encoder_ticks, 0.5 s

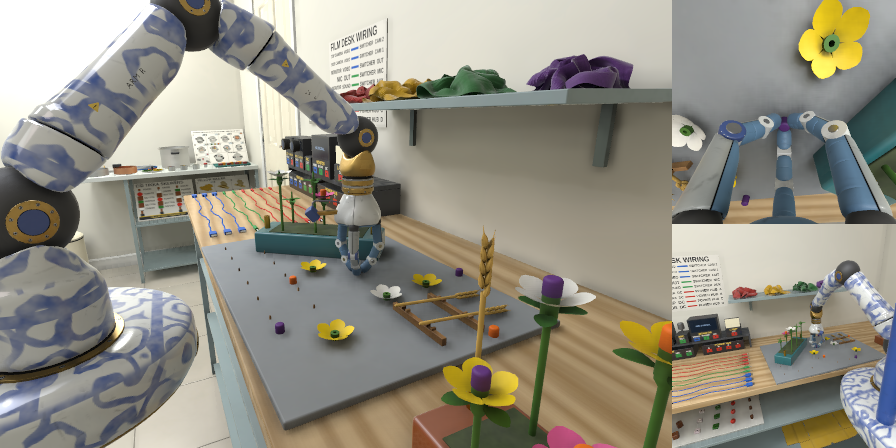R joints -25 38 -19 95 15 50 -53, 544 97 28, -1 0 -100, 61 79 -1, 9, tips 0 -12 147, 11 6 146, -11 6 147. Torso joints 537. Base. Camera 222 -549 323, 38 88 -28, 92 -40 -3
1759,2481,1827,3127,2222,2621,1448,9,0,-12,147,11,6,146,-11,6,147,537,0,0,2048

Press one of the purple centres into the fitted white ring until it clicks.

1749,2444,1818,3119,2206,2665,1467,0,0,-6,143,3,2,141,-1,1,141,537,0,0,2048
